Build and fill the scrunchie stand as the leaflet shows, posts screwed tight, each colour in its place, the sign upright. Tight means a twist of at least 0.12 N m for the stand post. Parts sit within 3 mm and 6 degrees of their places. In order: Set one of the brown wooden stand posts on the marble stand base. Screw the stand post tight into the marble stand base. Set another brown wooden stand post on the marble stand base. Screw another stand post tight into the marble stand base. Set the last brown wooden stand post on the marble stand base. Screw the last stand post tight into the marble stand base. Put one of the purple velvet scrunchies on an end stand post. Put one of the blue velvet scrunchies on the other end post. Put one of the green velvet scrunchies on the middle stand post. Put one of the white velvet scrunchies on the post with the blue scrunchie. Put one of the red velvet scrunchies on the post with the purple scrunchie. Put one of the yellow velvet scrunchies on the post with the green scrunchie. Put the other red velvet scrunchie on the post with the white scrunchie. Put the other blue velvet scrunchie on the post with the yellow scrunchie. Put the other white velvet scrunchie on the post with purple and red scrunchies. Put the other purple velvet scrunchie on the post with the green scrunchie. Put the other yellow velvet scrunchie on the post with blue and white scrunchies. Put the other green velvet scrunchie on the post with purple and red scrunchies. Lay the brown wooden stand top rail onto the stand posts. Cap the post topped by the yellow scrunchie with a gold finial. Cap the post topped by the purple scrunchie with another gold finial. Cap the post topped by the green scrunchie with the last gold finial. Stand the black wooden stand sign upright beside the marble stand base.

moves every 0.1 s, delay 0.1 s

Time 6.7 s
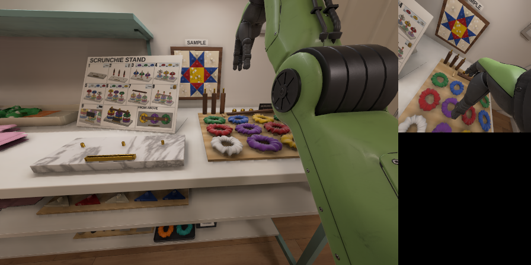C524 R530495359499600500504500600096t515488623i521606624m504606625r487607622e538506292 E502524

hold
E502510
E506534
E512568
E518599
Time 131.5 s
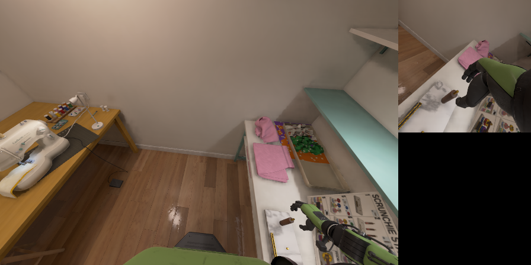C548 R613678278500600501501499600052t515514624i524580625m506581626r490540566e621575206 E505548

hold
hold
hold
R499499502 B500500500
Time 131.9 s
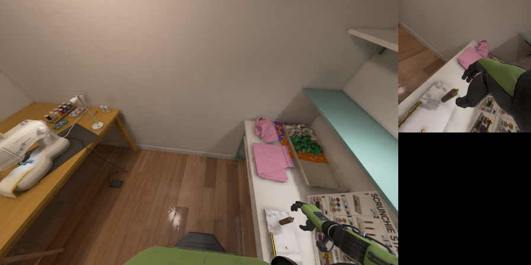C548 R613678278500600502501498600052t515514624i524580625m506581626r490540566e621575206 E505548

R498498501
R498498500499500500500
R499498500
hold
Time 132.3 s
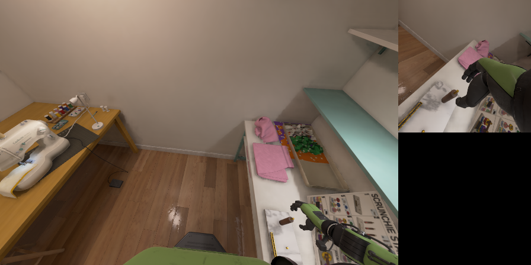C548 R612677278500600501501499600052t515514624i524580625m506581626r490540566e622574207 E505548

hold
hold
hold
hold
hold
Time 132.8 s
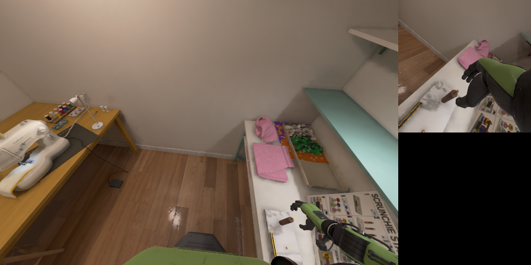C548 R612677278500600501501499600052t515514624i524580625m506581626r490540566e622574207 E505548

R499504501e500504501
R499512501e500512501
R500520500e500520499
R500526500e497527495
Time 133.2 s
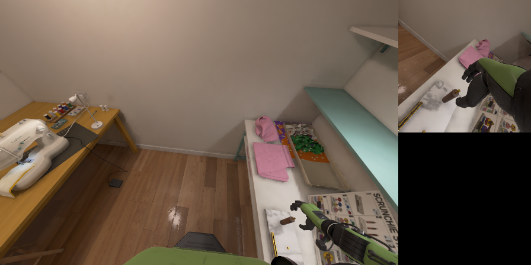C548 R612677278500600501501500600052t515514624i524580625m506581626r490540566e622574207 E505548

R500529501e495532492
R500527501e497527496
R499525502e499523499
R499523502e501521501
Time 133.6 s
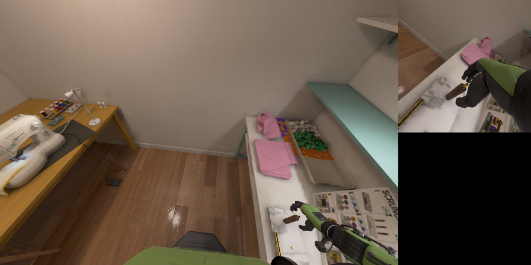C548 R612678278500600502501498600052t515514624i524580625m506581626r490540566e621575206 E505548

R499519502e504516507
R500511502
hold
hold
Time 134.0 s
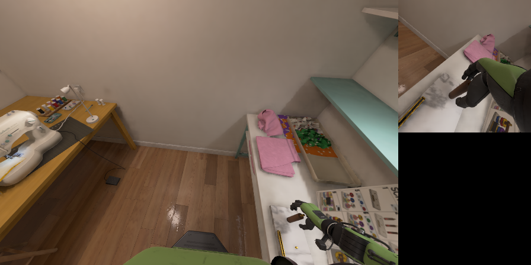C548 R612677279500600501501499600052t515514624i524580625m506581626r490540566e622573207 E505548

hold
hold
hold
R500501499
hold
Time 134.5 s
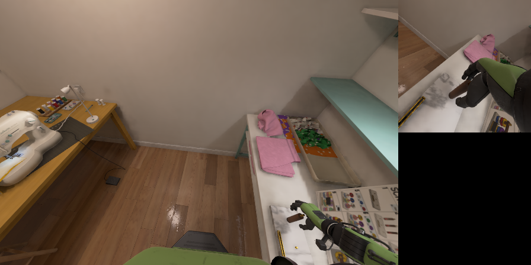C548 R612677278500600501501499600052t515514624i524580625m506581626r490540566e622574207 E505548

R500500499
hold
hold
hold
hold
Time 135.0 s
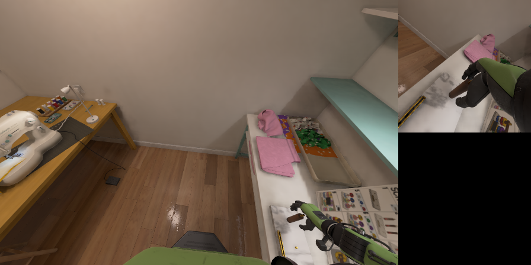C548 R612677278500600500501500600052t515514624i524580625m506581626r490540566e622574207 E505548

Rt500509500i500492500m500491499
Rt500512500i500488500m500488499
Rt500512500i500488500m500488500
Rt500510500i500488500m500489500
Rt500502500i500498500m500499500
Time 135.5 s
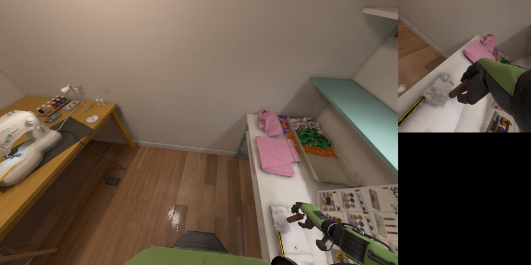C548 R612677278500600500501500600026t515526624i524567625m506567625r490540566e622574207 E505548

Rt501517495i499492498m499492497r500500498
Rt500503500i500498500m500497500r500499500
Rt500498500i500499500m500499500r500500501
Rt501513496i499493498m500496499r500500499
